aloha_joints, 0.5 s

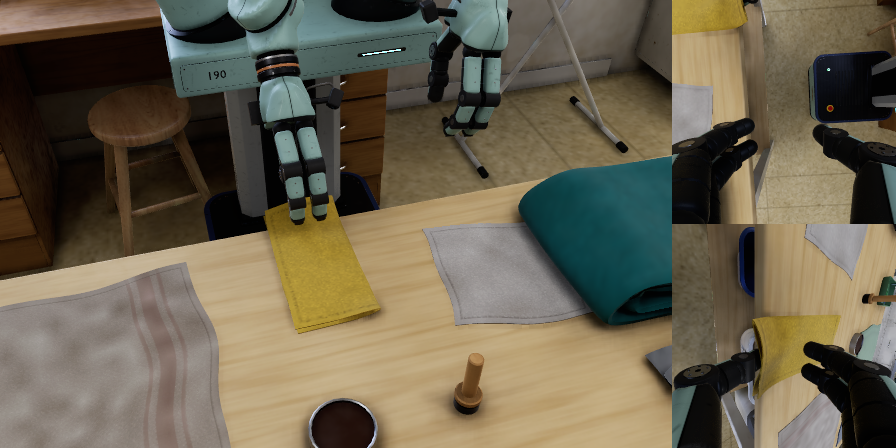R joints -63 54 -55 136 -8 -28 49, 578 -113 36, 64 1 -77, 77 0 64, 44, tips 0 -33 176, 15 34 178, -15 34 178. L joints 34 35 57 119 -65 64 35, 491 134 103, 0 -19 -98, -100 0 0, 71, tips 0 48 177, 15 -46 178, -15 -46 178. Torso joints 497. Camera 1260 -251 630, -72 19 -67, 27 96 0
[0.598, 0.609, 0.998, 2.085, -1.143, 1.120, 0.612, 0.47, 0.000, 0.048, 0.177, 0.015, -0.046, 0.178, -0.015, -0.046, 0.178, -1.091, 0.936, -0.953, 2.374, -0.143, -0.494, 0.859, 0.29, 0.000, -0.033, 0.176, 0.015, 0.034, 0.178, -0.015, 0.034, 0.178, 0.497]

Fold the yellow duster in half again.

[0.598, 0.609, 0.998, 2.085, -1.143, 1.120, 0.613, 0.47, 0.000, 0.048, 0.177, 0.015, -0.047, 0.178, -0.015, -0.046, 0.178, -1.092, 0.938, -0.953, 2.375, -0.140, -0.497, 0.859, 0.27, 0.000, -0.032, 0.176, 0.015, 0.030, 0.178, -0.015, 0.031, 0.178, 0.497]
